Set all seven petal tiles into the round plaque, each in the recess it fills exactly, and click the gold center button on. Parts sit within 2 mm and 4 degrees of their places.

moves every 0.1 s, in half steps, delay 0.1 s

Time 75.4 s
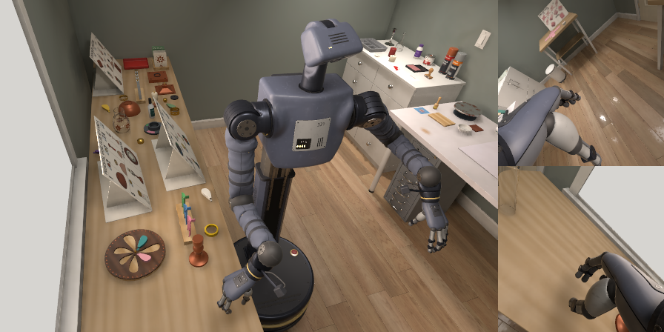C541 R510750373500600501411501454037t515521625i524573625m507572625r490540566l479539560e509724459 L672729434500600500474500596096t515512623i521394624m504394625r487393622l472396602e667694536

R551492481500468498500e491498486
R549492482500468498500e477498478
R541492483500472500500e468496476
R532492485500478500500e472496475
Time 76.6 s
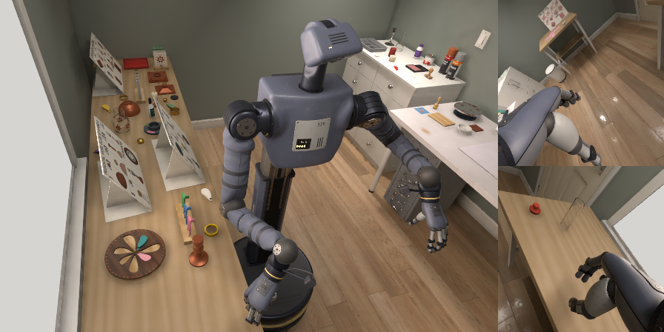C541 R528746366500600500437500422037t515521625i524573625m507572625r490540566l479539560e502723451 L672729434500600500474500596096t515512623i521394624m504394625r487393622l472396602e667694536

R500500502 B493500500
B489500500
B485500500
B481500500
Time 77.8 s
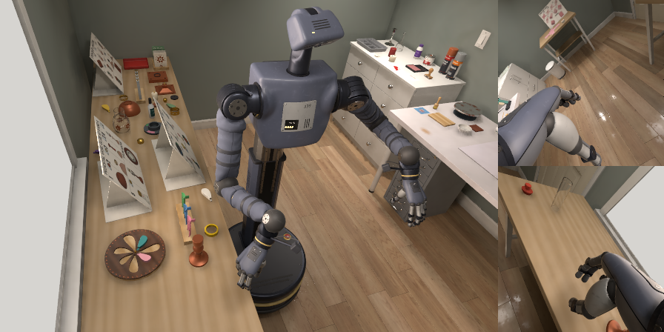C541 R520747396500600500437500422037t515521625i524573625m507572625r490540566l479539560e494723478 L664729464500600500473500596096t515512623i521394624m504394625r487393622l472396602e659694564

B451500501
B448500501
B445500501
B443500501
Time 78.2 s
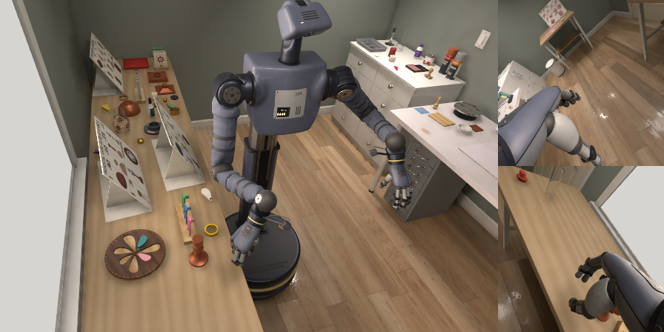C541 R515747417500600500437500422037t515521625i524573625m507572625r490540566l479539560e489723499 L659729486500600500473500596096t515512623i521394624m504394625r487393622l472396602e653694585

B440500501
B438500501
B436500501
B434500502
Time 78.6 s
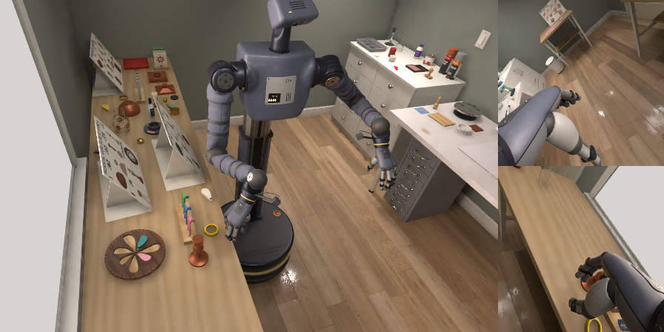C541 R508747443500600500438500422037t515521625i524573625m507572625r490540566l479539560e482723524 L651729512500600500473500596096t515512623i521394624m504394625r487393622l472396602e646694611

B432500502
B431500502
B430500501
B428500501
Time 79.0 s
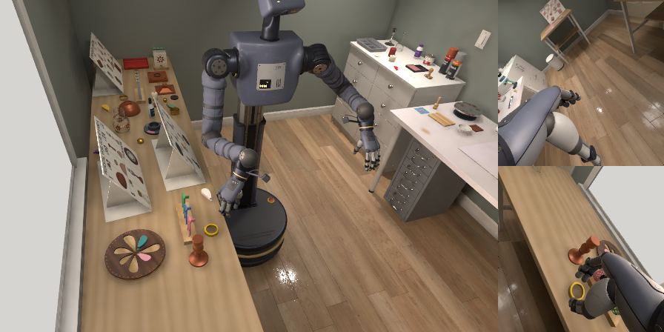C541 R500746472500600500438500421037t515521625i524573625m507572625r490540566l479539560e474723552 L643729541500600500472500596096t515512623i521394624m504394625r487393622l472396602e637694640

B427500502
B426500502
B426500502
B425500502
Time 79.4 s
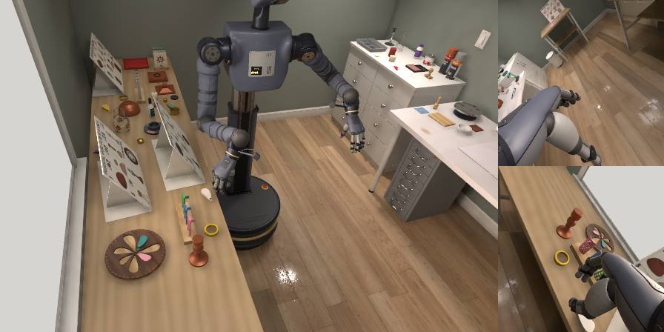C541 R491746503500600500438500421037t515521625i524573625m507572625r490540566l479539560e465723583 L635729573500600500472500596096t515512623i521394624m504394625r487393622l472396602e628694671

B425500502
B425500501
B425500501
B425500502
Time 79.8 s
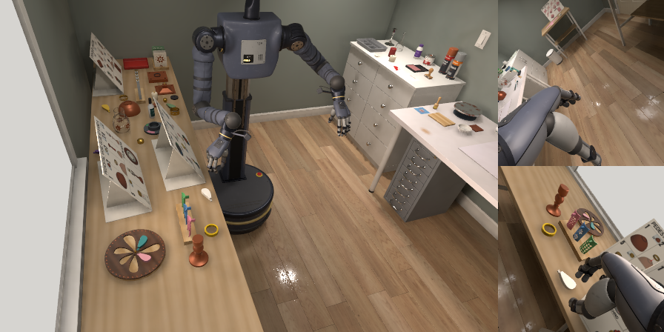C541 R483746535500600500439500421037t515521625i524573625m507572625r490540566l479539560e456723615 L625729605500600500471500596096t515512623i521394624m504394625r487393622l472396602e619694704

B426500502
B427500502
B428500502
B429500502
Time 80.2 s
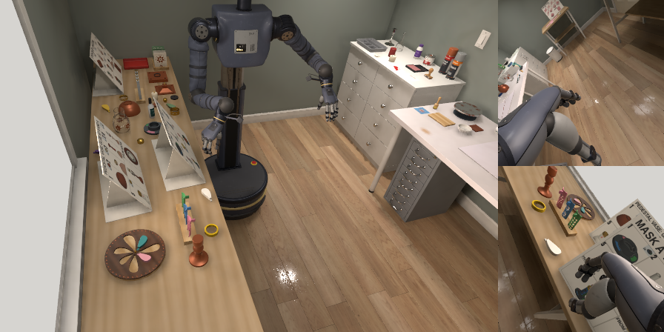C541 R474746566500600500439500421037t515521625i524573625m507572625r490540566l479539560e446723646 L616729637500600500471500596096t515512623i521394624m504394625r487393622l472396602e609694736

B430500501
B431500501
B433500501
B435500502
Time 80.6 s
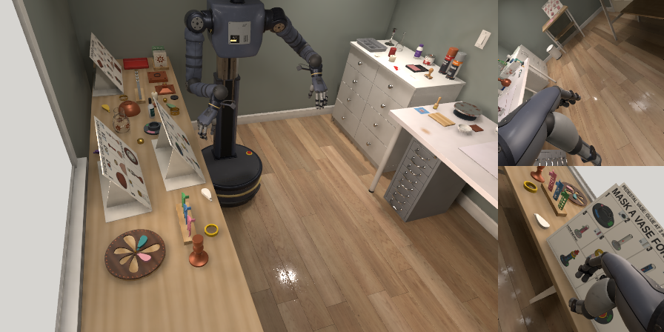C541 R465746596500600500439500420037t515521625i524573625m507572625r490540566l479539560e438723676 L607729667500600500470500596096t515512623i521394624m504394625r487393622l472396602e600694766

B437500502
B439500501
B441500501
B443500501
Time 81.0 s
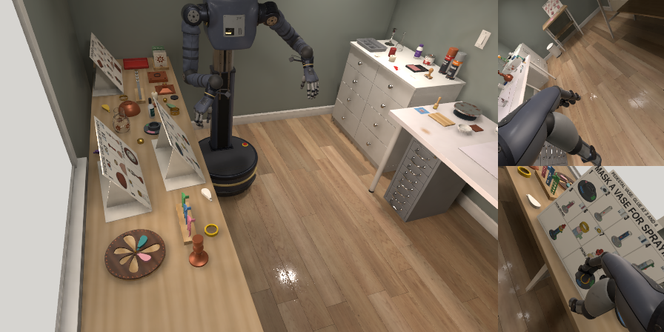C541 R458746622500600500440500420037t515521625i524573625m507572625r490540566l479539560e429723702 L599729694500600500470500595096t515512623i521394624m504394625r487393622l472396602e591694793

B446500501
B449500501
B452500501
B455500501
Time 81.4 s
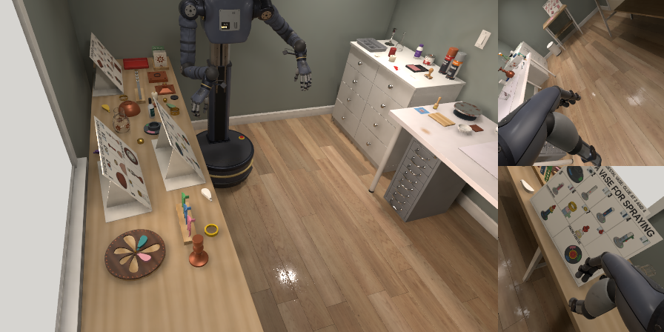C541 R451746644500600500440500420037t515521625i524573625m507572625r490540566l479539560e422723725 L593729717500600500470500595096t515512623i521394624m504394625r487393622l472396602e584694817

B458500501
B461500501
B464500501
B468500501
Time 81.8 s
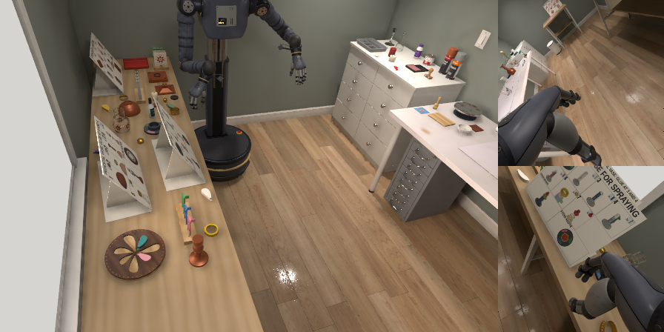C541 R446746662500600500440500420037t515521625i524573625m507572625r490540566l479539560e417723743 L587729735500600500470500595096t515512623i521394624m504394625r487393622l472396602e578694835

B472500501
B475500500
B478500500
B482500500
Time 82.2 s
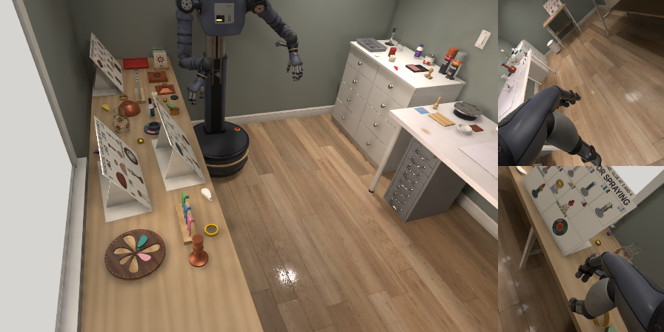C541 R442746673500600500440500420037t515521625i524573625m507572625r490540566l479539560e413723755 L584729747500600500469500595096t515512623i521394624m504394625r487393622l472396602e574694848

B486500500
B490500500
B494500500
hold
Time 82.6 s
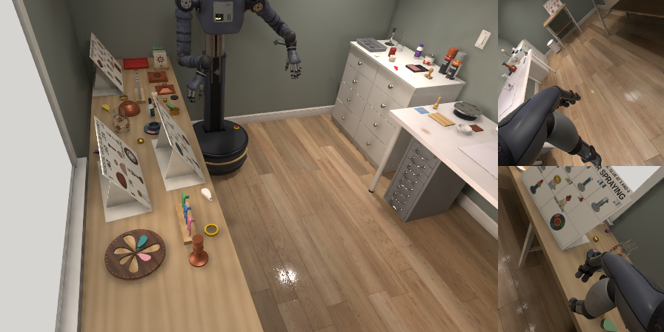C541 R441746679500600500440500420037t515521625i524573625m507572625r490540566l479539560e411723761 L582729752500600500469500595096t515512623i521394624m504394625r487393622l472396602e572694854

hold
hold
hold
hold
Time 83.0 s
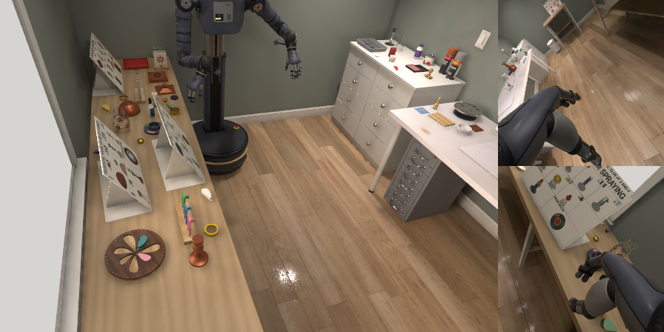C541 R441747679500600500440500420037t515521625i524573625m507572625r490540566l479539560e411723762 L582729752500600500469500595096t515512623i521394624m504394625r487393622l472396602e572694854

R493502504500502500500e490500500
R482504510500506500500e476500501
R465510517500510500500e461498508
R450514523500514500500
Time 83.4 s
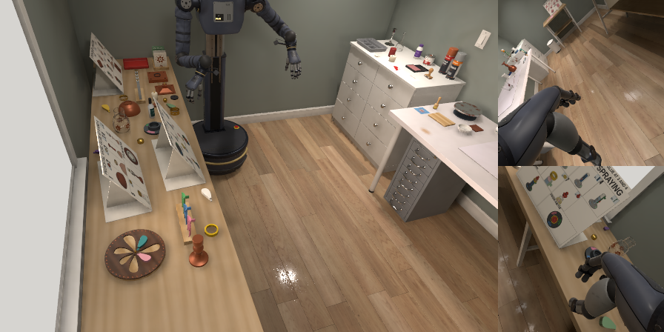C541 R438747680500600500438500422037t515521625i524573625m507572625r490540566l479539560e408723762 L582729752500600500469500595096t515512623i521394624m504394625r487393622l472396602e572695854

R436518527500518500500
R429520533500520500500
R426522536500522500500
R426522536500522500500
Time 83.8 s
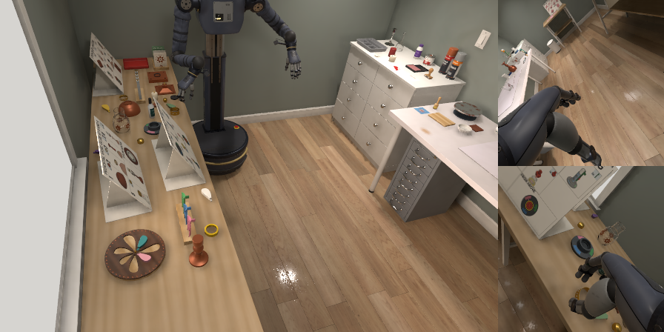C541 R424751687500600500428500431037t515521625i524573625m507572625r490540566l479539560e400723769 L582729752500600500469500595096t515512623i521394624m504394625r487393622l472396602e572694854

R424522536500522500500
R421520535500522502500
R421520533500522502500
R422518530500522500500
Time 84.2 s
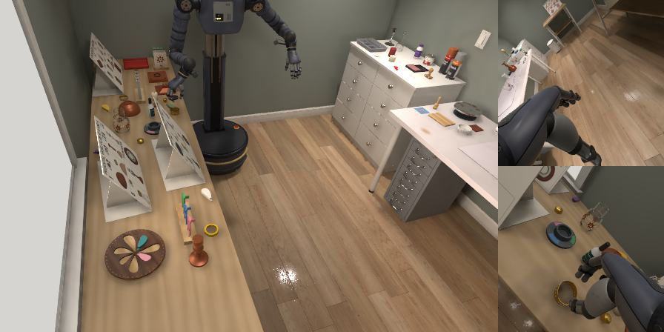C541 R406756694500600500417500444037t515521625i524573625m507572625r490540566l479539560e394723780 L582729752500600500469500595096t515512623i521394624m504394625r487393622l472396602e572694854

R424520530500522500500
R425522534500522502500
R423522534500522502500
R423522534500520500500
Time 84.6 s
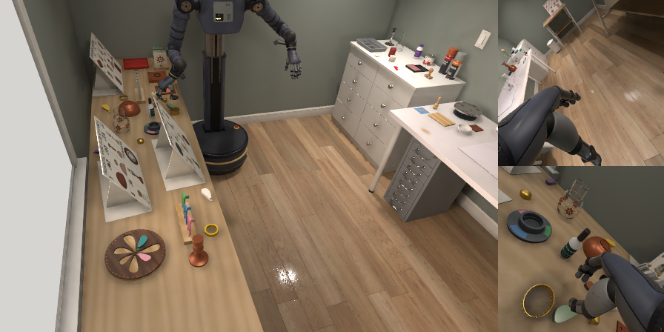C541 R390761701500600500409500459037t515521625i524573625m507572625r490540566l479539560e389721788 L582729752500600500469500595096t515512623i521394624m504394625r487393622l472396602e572694854

R429524533500520500500
R437522531500518500500
R450518523500514500500
R462512514500512502500
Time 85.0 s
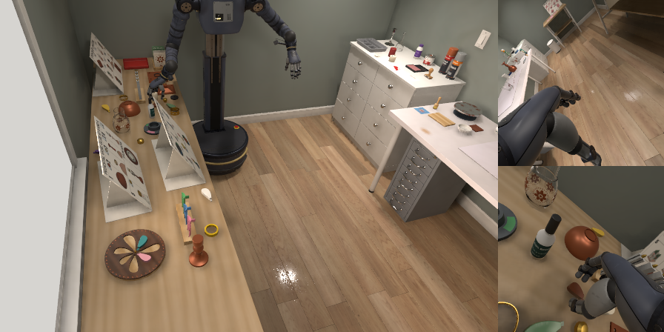C541 R376765707501600500404501471037t515521625i524573625m507572625r490540566l479539560e387719795 L582729752500600500469500595096t515512623i521394624m504394625r487393622l472396602e572694854

R475506509500508502500
R487502505500504500500
R492500502500502500500
R498500500
